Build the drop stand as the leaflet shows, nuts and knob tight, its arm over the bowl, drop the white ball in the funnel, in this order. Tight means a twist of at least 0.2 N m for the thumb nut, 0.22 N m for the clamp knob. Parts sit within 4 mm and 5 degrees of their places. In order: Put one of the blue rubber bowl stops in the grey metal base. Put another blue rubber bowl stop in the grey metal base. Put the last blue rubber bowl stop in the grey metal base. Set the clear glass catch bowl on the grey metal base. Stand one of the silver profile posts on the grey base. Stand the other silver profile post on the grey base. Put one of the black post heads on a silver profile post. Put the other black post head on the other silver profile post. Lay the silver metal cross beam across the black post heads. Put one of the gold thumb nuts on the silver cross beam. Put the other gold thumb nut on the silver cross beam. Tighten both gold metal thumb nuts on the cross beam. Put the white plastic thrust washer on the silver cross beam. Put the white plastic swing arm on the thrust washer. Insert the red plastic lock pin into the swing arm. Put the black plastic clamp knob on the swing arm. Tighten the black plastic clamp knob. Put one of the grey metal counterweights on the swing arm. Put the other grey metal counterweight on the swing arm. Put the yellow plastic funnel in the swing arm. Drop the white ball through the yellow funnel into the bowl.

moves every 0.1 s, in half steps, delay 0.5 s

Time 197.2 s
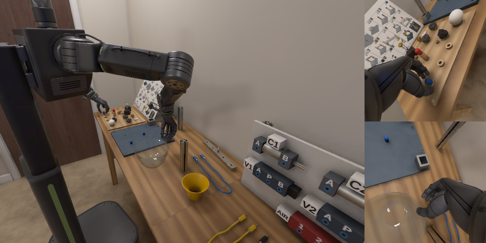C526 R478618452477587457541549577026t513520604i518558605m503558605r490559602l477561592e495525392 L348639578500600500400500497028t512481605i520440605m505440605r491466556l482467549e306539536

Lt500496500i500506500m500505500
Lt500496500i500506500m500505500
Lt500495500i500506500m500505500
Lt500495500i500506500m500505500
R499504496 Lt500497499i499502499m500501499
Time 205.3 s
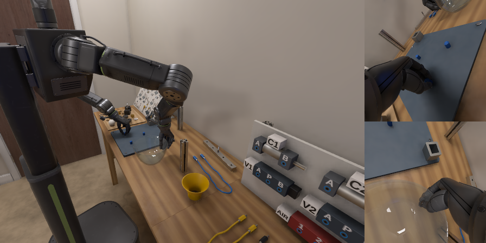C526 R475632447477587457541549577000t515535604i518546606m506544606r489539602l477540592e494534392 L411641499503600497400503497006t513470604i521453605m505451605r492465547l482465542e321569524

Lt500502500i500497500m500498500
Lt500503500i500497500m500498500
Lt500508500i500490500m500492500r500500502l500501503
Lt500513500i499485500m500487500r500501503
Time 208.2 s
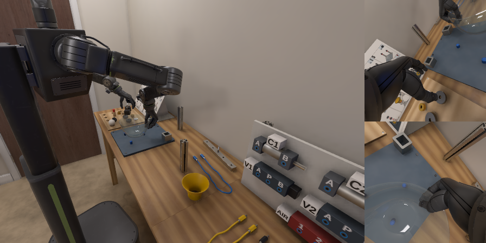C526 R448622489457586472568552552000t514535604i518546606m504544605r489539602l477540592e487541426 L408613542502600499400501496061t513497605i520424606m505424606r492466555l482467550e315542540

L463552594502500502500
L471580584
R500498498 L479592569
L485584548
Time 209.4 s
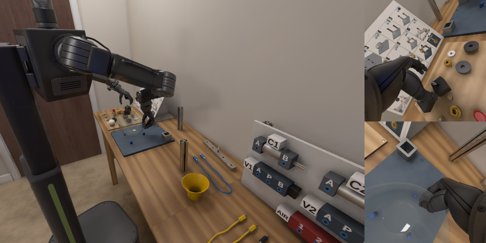C526 R443628497453585477572552546000t514536604i518546606m504544605r489539602l477540592e481547435 L392623585500600499400500496061t513497605i520424606m505424606r492466555l482467550e321545541

hold
hold
hold
R501496496 L501496494
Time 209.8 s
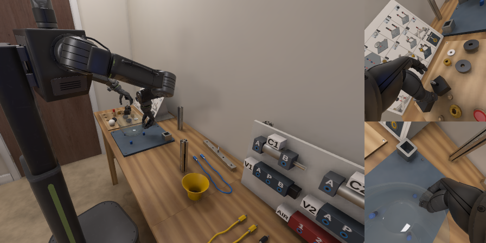C526 R443628497453585477572552546000t513535604i518546606m504544605r489539602l477540592e481547435 L392624585500600500400500496061t513497605i520424606m505424606r492466555l482467550e321546541

hold
hold
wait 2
R500502498500500500500
R498506500
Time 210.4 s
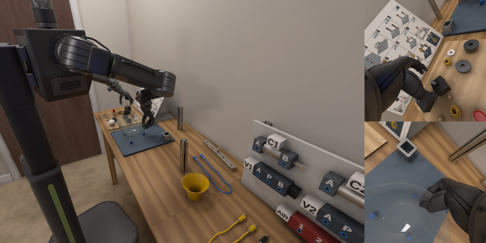C526 R443628497453585477572552546000t513535604i518546606m504544605r489539602l477540592e481547435 L392624585500600500400500496061t513497605i520424606m505424606r492466555l482467550e321546541

R498512500498500498500
R497514497
R498514498
R499514496
R500514498
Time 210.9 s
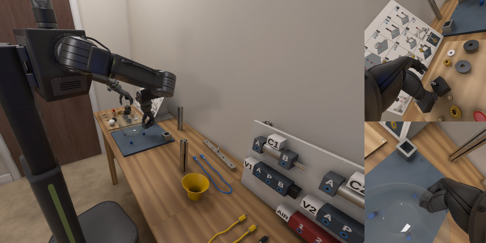C526 R443628497453585477572552546000t513535604i518546606m504544605r489539602l477540592e481547435 L392624584500600500400500496061t513497605i520424606m505424606r492466555l482467550e321545541

R500514498
R500512498
R498508498
hold
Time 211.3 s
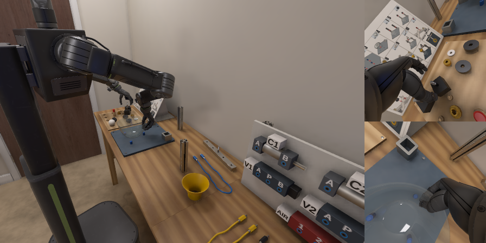C526 R443630497455586476573551545000t513535604i518546606m504544605r489539602l477540592e479548436 L392624584500600500400500496061t513497605i520424606m505424606r492466555l482467550e321545541

hold
R501498496
hold
hold
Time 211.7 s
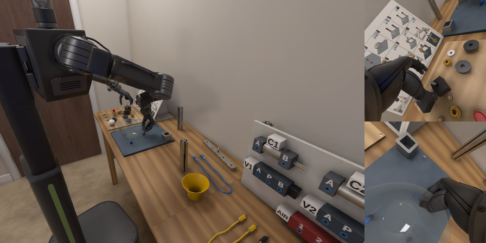C526 R443633497455586476573551545000t513535604i518546606m504544605r489539602l477540592e478550436 L392624584500600500400500496061t513497605i520424606m505424606r492466555l482467550e321545541

hold
R498500498500500500500t500524487i498482491m501490494
Rt500509497i499494498m500497498
Rt500499500i500501500m499500500r500501500
Ri500502500m498501500r500502500l500502500
Rt500499500i500502500m499502500r500503500l500503500
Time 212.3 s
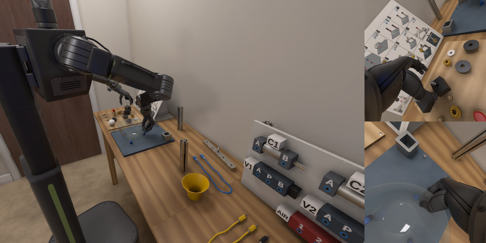C526 R443634497455586476573551545000t513535604i518546606m504544605r489539602l477540592e478550436 L392624584500600500400500496061t513497605i520424606m505424606r492466555l482467550e321545541

Rt500499500i500502500m500503500r500503500l500504500
Rt499495500i500505500m500506500r500507500l500506500
Rt499488499i500509499m500511500r500513500l500513500 L500498498
Rt499485499i500509499m500511500r500516501l500516500
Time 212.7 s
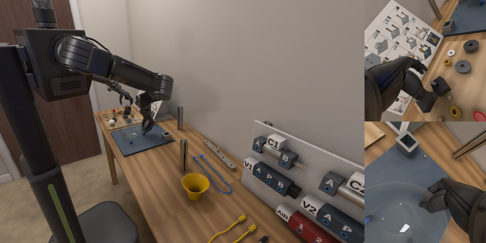C526 R443634497455586476573551545000t514534604i518546606m504544605r489539602l477540592e478550436 L392624584500600500400500496061t513497605i520424606m505424606r492466555l482467550e321545541

Rt499491500l500511500
Rt500497500r500506500l500507500
Rt500501501
hold
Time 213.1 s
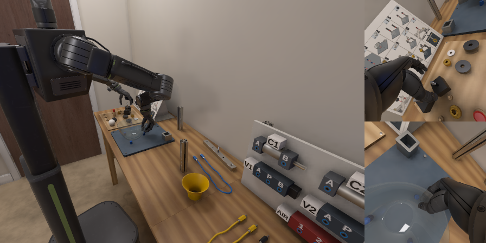C526 R443634497455586476573551545003t514532604i518549606m504547605r489542602l477543592e478550436 L392624584500600500400500496061t513497605i520424606m505424606r492466555l482467550e321545541

R500498498
R500496498
R502490498
R504478499
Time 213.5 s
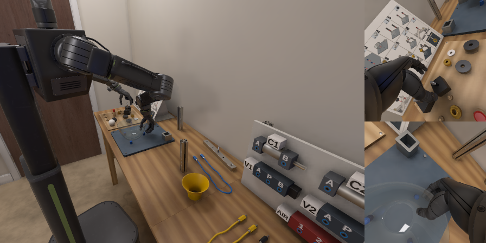C526 R443634497455586476573551545026t513519604i518558605m504559605r489559602l477560592e478550436 L392624585500600500400500496061t513497605i520424606m505424606r492466555l482467550e321546541

R510464500
R514450503
R518440504e519464498
R518436504e519460498
R521430507503498497500e521454498
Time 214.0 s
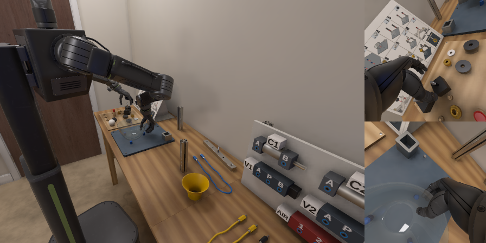C526 R443633497455586476573551545026t513520605i518558605m504559605r489559602l477561592e478550436 L392624585500600500400500496061t513497605i520424606m505424606r492466555l482467550e321546541

R530422511504496493500
R549412519507490485500e522434503
R565408529513482478500e521418507
R589418542516478473500e517422506
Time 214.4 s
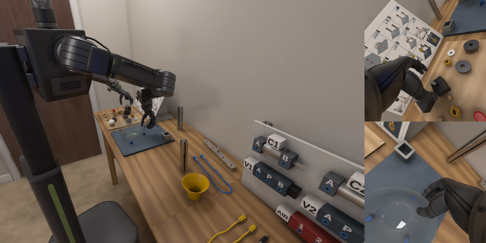C526 R445625498455586476573551545026t513520605i518558605m504559605r489559602l477561592e480546435 L392624585500600500400500496061t513497605i520424606m505424606r492466555l482467550e321546541

R607436552519476471500e512442503
R620450559521476472500
R624460562522476472500
R626464562524476473500
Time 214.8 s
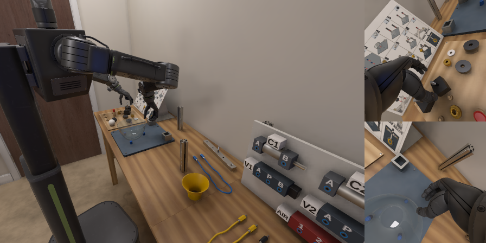C526 R451613501460589478574546549026t513520605i518558605m504559605r489559602l477561592e484538435 L392624585500600500400500496061t513497605i520424606m505424606r492466555l482467550e321545541

R624466562524476473500
R619470557524478473500
R608478550524480477500
R583494534518484482500
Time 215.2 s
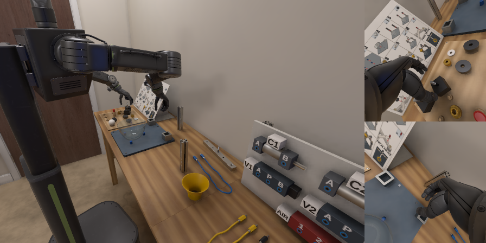C526 R469603510477596483572529563026t513520605i518559605m504559605r489559602l477561592e487527435 L392624585500600500400500496061t513497605i520424606m505424606r492466555l482467550e321545541

R553506520513490488500
R525512508
hold
hold
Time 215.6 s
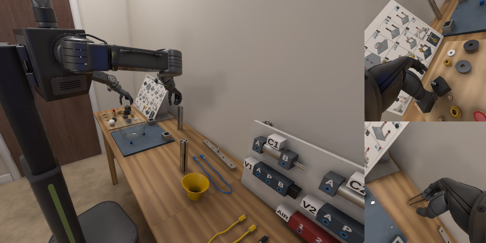C526 R489597520493600493566510574026t513520605i518559605m504559605r489559602l477561592e487526434 L392624585500600500400500496061t513497605i520424606m505424606r492466555l482467550e321545541

hold
hold
Rt500499500i500502501
Rt500493501i500509502m500505501r500496498l500499499
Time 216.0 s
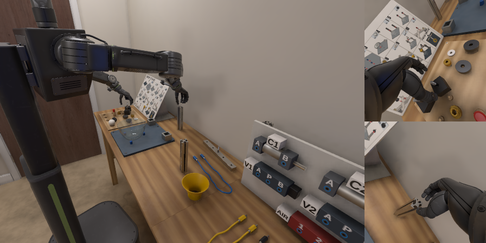C526 R498598524499600499562501578026t513520605i518559605m504559605r489559602l477561592e487527434 L392624585500600500400500496061t513497605i520424606m505424606r492466555l482467550e321545541

Rt500482501i501518502m500515502r501485489l502488496
Rt500474499i502525499m501524501r502475472l505477484
Rt500477498m502525499r502481463l505474466
Rt500485497i501512497r501491470l502484466
Rl501496477
Rr500499494
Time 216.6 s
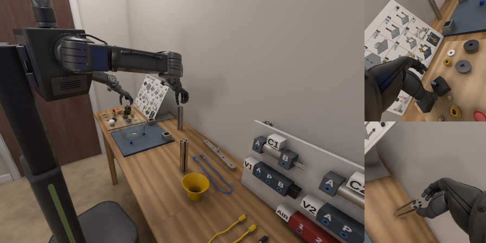C526 R498598524500600500562500579029t512518605i518562606m504560605r489558601l477561592e487528434 L392624585500600500400500496061t513497605i520424606m505424606r492466555l482467550e321545541

Rr500500498
Rr500500498l500500498
Rt500510502i500492501m500495500r500501497
Rt500516502i500486501m500490500
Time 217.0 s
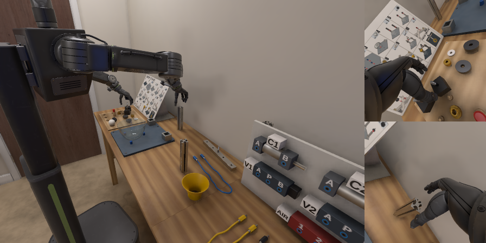C526 R498598524500600500562500578079t512493604i520585606m505585606r491534568l481533566e487528434 L392624585500600500400500496061t513497605i520424606m505424606r492466555l482467550e321545541

Rt500515501i500486501m500489500
Rt500511500i500490500m500489500
Rt500502500i500495500m500490500
Rt500502500i500497500m500495500
Rt500503500i499500500m500500499
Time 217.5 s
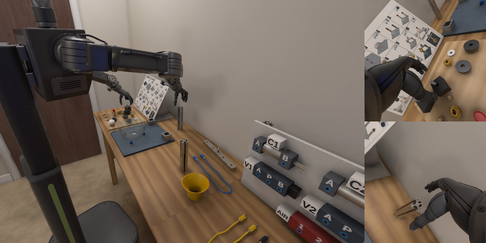C526 R498598524500600500562500578080t512491604i520587605m506588606r491533557l482532551e487528434 L392624585500600500400500496061t513497605i520424606m505424606r492466555l482467550e321545541

Rt500510499i500497500m500499499r500500499l500501499
Rt500501500i500499500m500498500r500499500l500501500
Rr500499500
R500504498i500501500r500500501
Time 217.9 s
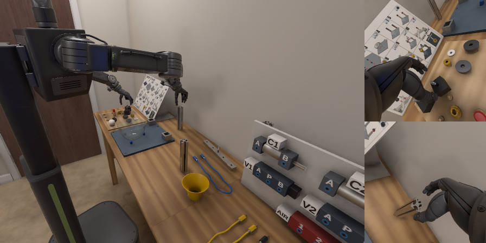C526 R498598524500600500562500578053t512507605i520572605m505574606r491534556l482532550e487528434 L392624585500600500400500496061t513497605i520424606m505424606r492466555l482467550e321545541

R500516498r500501500
R500530498
R498546498
R499552496
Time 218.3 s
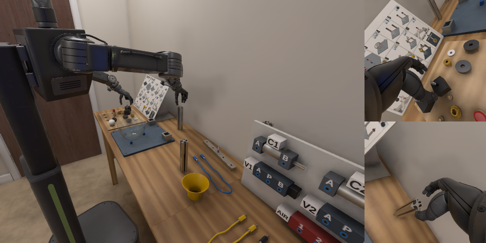C526 R498598524500600500562500578046t512511605i520570605m505571605r492533555l482533550e487528434 L392624585500600500400500496061t513497605i520424606m505424606r492466555l482467550e321545541

R499546496e487524512
R499532496
hold
hold
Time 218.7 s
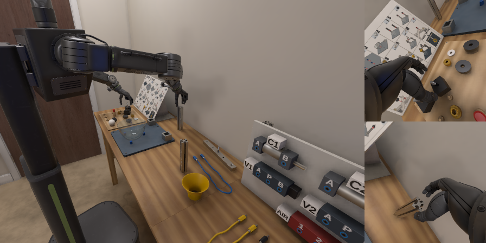C526 R498601525500600500562500578049t512509605i520570605m505571605r492534556l482533550e486529435 L392624585500600500400500496061t513497605i520424606m505424606r492466555l482467550e321545541

hold
hold
Rt500504500i500495500m500495500
hold
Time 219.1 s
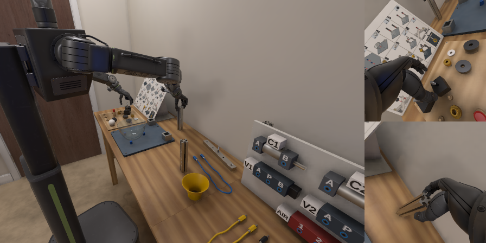C526 R498608525500600500562500578049t512509605i520570605m505571605r492534555l482533550e485533436 L392624585500600500400500496061t513497605i520424606m505424606r492466555l482467550e321545541

Rm500495500
Rt500504500i500495500m500495500
Rt500504500i500495500m500495500
Rt500504500i500495500m500495500
Rt500505500i500494500m500495500
Rt500505500i500494500m500495500
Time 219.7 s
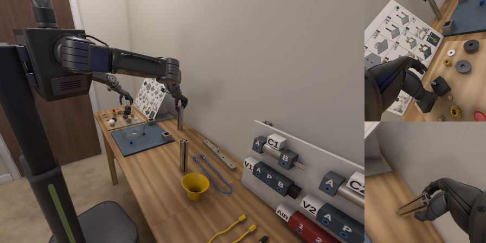C526 R498609525500600500562500578043t512511605i520567606m505567605r492534555l482533550e484534437 L392624585500600500400500496061t513497605i520424606m505424606r492466555l482467550e321545541

Rt500505500i500494500m500495500
Rt500501500i500499500m500499500
R501500496t501510498i499496499m500497499r500500499l501500499
Rt502519495i499492497m500493497r500500497l501500498
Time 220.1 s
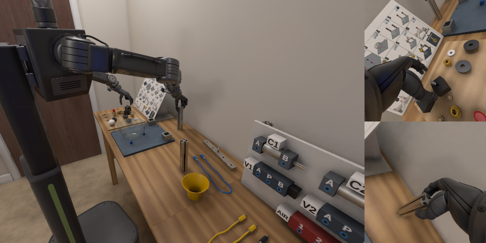C526 R498609525500600500562500578033t513515605i520561606m505561605r492534555l482533550e484534437 L392624585500600500400500496061t513497605i520424606m505424606r492466555l482467550e321545541

Rt502525492i499488496m499489495
Rt502523493l500500498
Rt502523493i498487497m499488496r500500498l500500498
Rr500500498
Ri498487496m500489496r500500498l501500498
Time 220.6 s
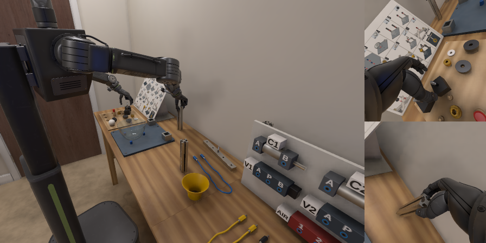C526 R498609525500600500562500578027t513518605i520557606m505558606r492534555l482533550e485534437 L392624585500600500400500496061t513497605i520424606m505424606r492466555l482467550e321545541

hold
R499494496t502524492r500500498l500500498
R498486498
R498478498
R500470498r500501498l500501498
R500472498
R500480498
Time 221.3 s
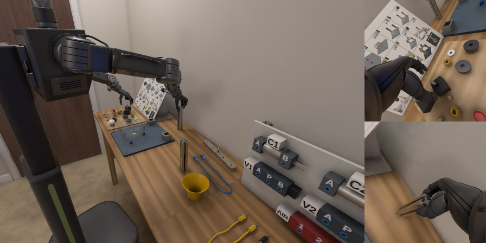C526 R498609525500600500562500578024t513519605i519556605m505557605r492534551l483533546e485534437 L392624585500600500400500496061t513497605i520424606m505424606r492466555l482467550e321545541

hold
hold
Rr500501499l500501500
R499496496
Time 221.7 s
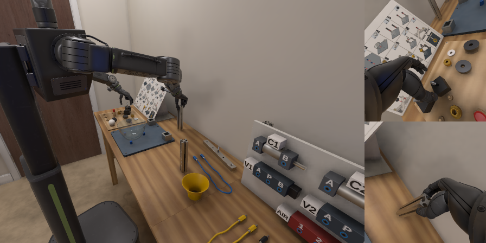C526 R498607525500600500562500578024t513519605i519556605m505557605r492534549l482533544e485532436 L393624585500600500400500496061t513497605i520424606m505424606r492466555l482467550e321545541

hold
hold
R488494499500502500500
R471490504500506500500
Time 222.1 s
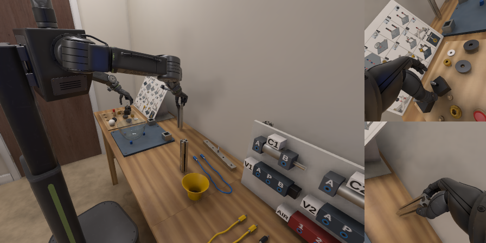C526 R498605525500600500562500579024t513519605i519556605m505557605r492535548l482534543e486531436 L392624585500600500400500496061t513497605i520424606m505424606r492466555l482467550e321545541

R440484511500510500500
R412478518500516500500e480496535
R386470524500520500500e470494551
R373464529500524500500e462488559
R368464532500526498500e452490569
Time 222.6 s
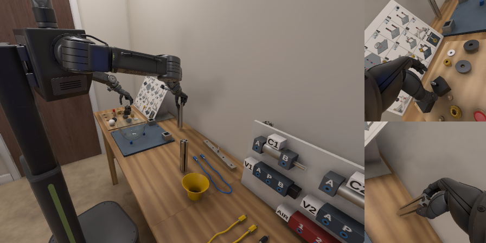C526 R497604525500600500562500578024t513519605i519556605m505557605r492535547l482535543e486531436 L392624585500600500400500496061t513497605i520424606m505424606r492466555l482467550e321545541

R368466532500526500500
R368468531500526500500
R373468529500524500500e428490574
R391476523500522500500
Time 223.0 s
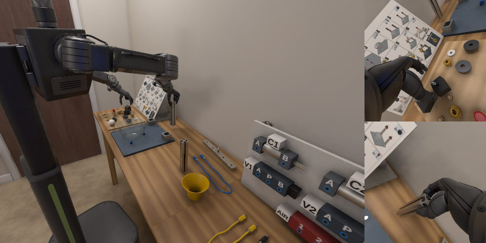C526 R483601528500600500569500572024t513519605i519556605m505557605r492535547l482535543e483531440 L392624585500600500400500496061t513497605i520424606m505424606r492466555l482467550e321545541

R412486518500516500500
R444496510500510500500
R468502505500506500500
R487504501
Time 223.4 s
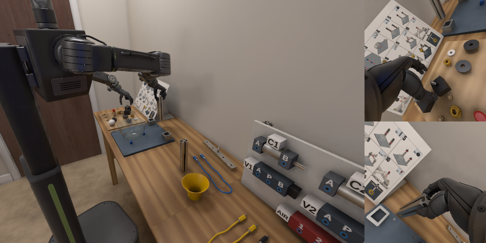C526 R462595534500600500579500561024t513519605i519556605m505557605r492535547l482535543e475530451 L392624585500600500400500496061t513497605i520424606m505424606r492466555l482467550e321546541

hold
hold
hold
Rt501524493r499501500
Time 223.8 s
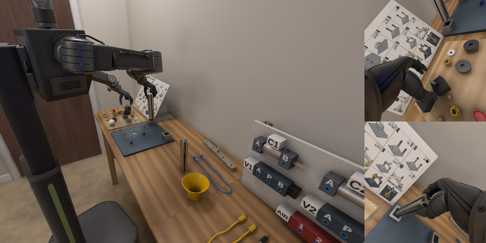C526 R448594538500600500584500554024t513519605i519556605m505557605r492535547l482535543e466529460 L392624585500600500400500496061t513497605i520424606m505424606r492466555l482467550e321545541

hold
R501498496
R500500498500500502500
R502504498
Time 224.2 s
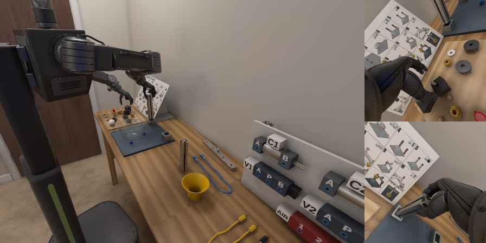C526 R447594538500600500585500553024t513519605i519556605m505557605r492535547l482535543e464530461 L393624585500600500400500496061t513497605i520424606m505424606r492466555l482467550e321545541

R504508499
R504510499500500502500e497518497
R502512498e495524497
R500514498e495526495
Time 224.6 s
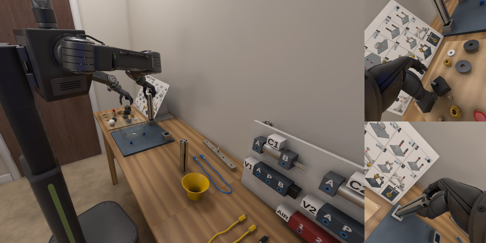C526 R447594538500600500585500553024t512519605i519556605m505557605r491536547l482535543e464530461 L392624585500600500400500496061t513497605i520424606m505424606r492466555l482467550e321545541

R501518496e492528498
R501524496e490530500
R501530496e487530501
R500534498
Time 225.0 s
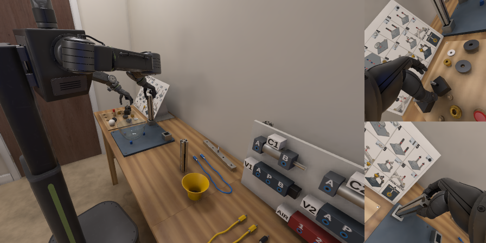C526 R447596538499600500585501553024t511519605i519556605m505557605r491536547l481535543e464531461 L392624585500600500400500496061t513497605i520424606m505424606r492466555l482467550e321545541

R498536498t503524492
R498530498e486528499
R499522496e488528497
R499512496e493524494
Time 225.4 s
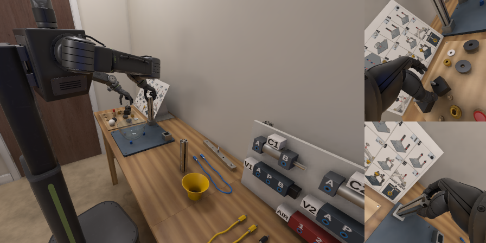C526 R448599539499600499585502553024t512519605i519556605m505557605r491536547l481535543e463535460 L392624585500600500400500496061t513497605i520424606m505424606r492466555l482467550e321545541

hold
hold
hold
Rt502518495i499491498m499491497
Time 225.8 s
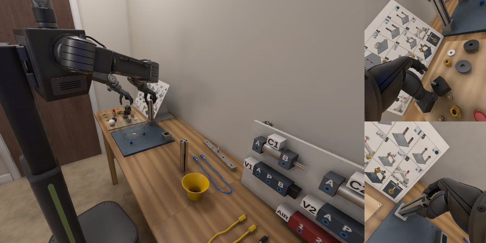C526 R448605539498600499585502553024t512519605i519556605m505557605r491536547l481535543e461539460 L392624585500600500400500496061t513497605i520424606m505424606r492466555l482467550e321545541

R501502496t501506499i500497499m500497499
Rt500499500i500501500m500501500
Rt500499500i500501500m500501500
Rt500499500i500502500m500502500
Rt500498500i500502500m500502500
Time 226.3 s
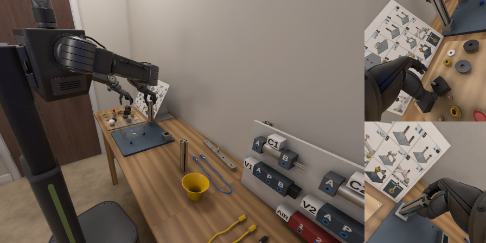C526 R447606539499600500585501553024t512519605i519556605m505557605r491536547l481535543e461542459 L392624585500600500400500496061t513497605i520424606m505424606r492466555l482467550e321545541

Rt500495500i500506500m500506500r500499501l500499501
Rt500491500i500510500m500510500r500500503l500500502
Rt501492500i500510500m500510500r500498505l500499503
Rr500499503l501498505
Rr501498503
Rr501499503l500500502
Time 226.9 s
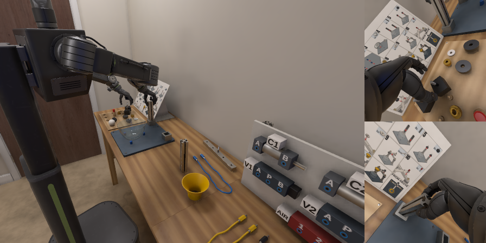C526 R448607539499600499585502553029t512517605i520559605m505559605r491536547l481535543e461543459 L392624585500600500400500496061t513497605i520424606m505424606r492466555l482467550e321545541

Rl500500501
Rt500501500r500500502l500500501
R498496498r499500502
R498492498
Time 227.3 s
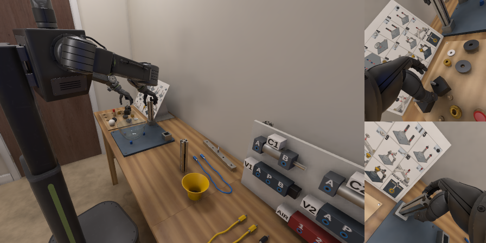C526 R448607539499600499585502553049t512508605i520569605m505570605r491534551l481534546e461543459 L392624585500600500400500496061t513497605i520424606m505424606r492466555l482467550e321545541

R498482498
R501462496l501500501
R504440493500502500500e517452506
R508426481500504500500e530422504
R518426463500506500500e542402497
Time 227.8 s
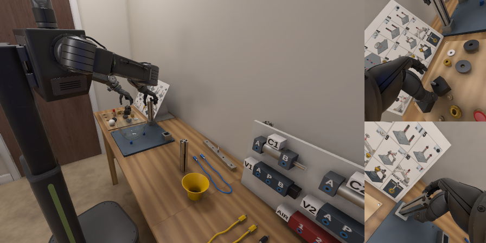C526 R448607539499600499585502553050t513508605i520570605m505570605r492533555l482533549e461543459 L392624585500600500400500496061t513497605i520424606m505424606r492466555l482467550e321545541

R531444435500508500500e556400477
R545466407500508500500e563404463
R554486385498508500500e564404451 Le505496503
R559498372498510500500e557404445
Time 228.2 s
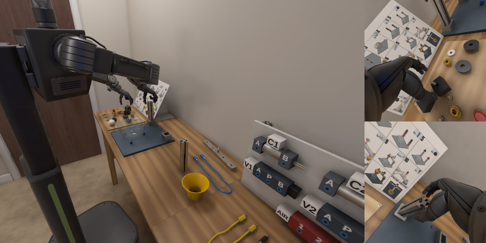C526 R448602539499600500585501553049t513508605i520570605m505571605r491533556l482533550e462540459 L392624585500600500400500496061t513497605i520424606m505424606r492466555l482467550e321545541

R562502366498510502500e553410438
R565504363498510502500e548416433
R565502361498510502500e550436421
R563502360498510502500e550456413
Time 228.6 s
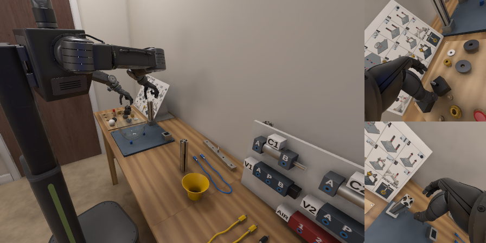C526 R451592531499600501587500550049t513508605i520570605m505571605r491533556l482533550e471524457 L392624585500600500400500496061t513497605i520424606m505424606r492466555l482467550e321545541

R563502360498510500500e553474399
R563504362498510500500
R563506362498510500500
R561508364498508500500
